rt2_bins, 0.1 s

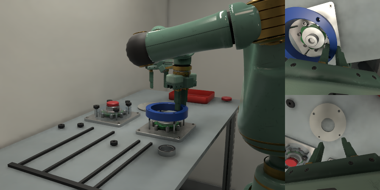R 529 -177 932, 0 0 -100, -77 -64 0, 52. L 363 -7 899, 0 1 -100, -43 -90 -1, 18. Base. Camera 5 981 1195, 45 -86 -24, -89 -46 0

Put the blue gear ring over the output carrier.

0 128 128 128 128 128 128 135 128 128 127 128 128 128 255 128 128 128
